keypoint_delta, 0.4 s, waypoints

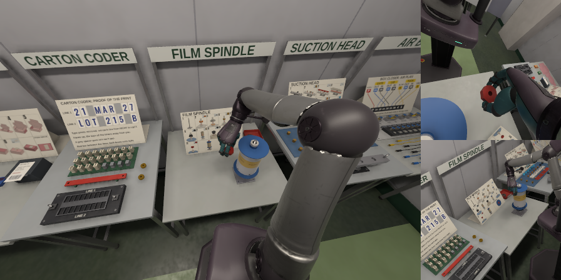R 84 501 389, 0 100 0, -62 0 -78, 38, tips 15 20 124, 24 72 125, 6 72 125, -10 43 56, -22 42 51. Base. Head 13 48. Camera 826, 0 74 67, 100 0 0

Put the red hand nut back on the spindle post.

R592457540493501487512501511t502528492i498485496m500487496r500500500l501499501 B500500500 E500500
